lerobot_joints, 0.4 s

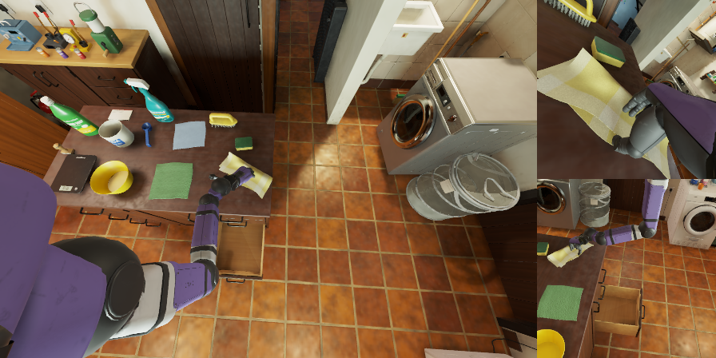R joints -100 -11 92 35 -42 8, 49 391 607, 4 6 -100, 51 86 7, 46, tips 15 17 122, 21 78 123, 4 78 123, -12 79 119, -28 80 106. Torso joints 589. Base. Camera 197 56 1476, -2 36 -93, 100 6 0
{"j1.pos": -100.1, "j2.pos": -11.1, "j3.pos": 92.1, "j4.pos": 35.1, "j5.pos": -41.8, "j6.pos": 7.8, "grip.pos": 50, "thumb_x.pos": 14.7, "thumb_y.pos": 16.6, "thumb_z.pos": 122.0, "index_x.pos": 21.0, "index_y.pos": 77.8, "index_z.pos": 122.8, "middle_x.pos": 3.9, "middle_y.pos": 78.3, "middle_z.pos": 122.7, "ring_x.pos": -12.4, "ring_y.pos": 78.5, "ring_z.pos": 119.3, "little_x.pos": -27.7, "little_y.pos": 80.1, "little_z.pos": 106.2, "t1.pos": 589.4, "forward.pos": 0.0, "left.pos": 0.0, "turn_left.pos": 0.0}

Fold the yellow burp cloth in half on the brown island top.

{"j1.pos": -99.5, "j2.pos": -10.7, "j3.pos": 91.5, "j4.pos": 34.5, "j5.pos": -41.5, "j6.pos": 7.8, "grip.pos": 71, "thumb_x.pos": 15.2, "thumb_y.pos": 5.5, "thumb_z.pos": 121.9, "index_x.pos": 21.0, "index_y.pos": 86.8, "index_z.pos": 122.8, "middle_x.pos": 3.9, "middle_y.pos": 87.3, "middle_z.pos": 122.7, "ring_x.pos": -12.4, "ring_y.pos": 87.5, "ring_z.pos": 119.3, "little_x.pos": -27.7, "little_y.pos": 88.1, "little_z.pos": 104.2, "t1.pos": 589.4, "forward.pos": 0.1, "left.pos": 0.0, "turn_left.pos": 0.0}
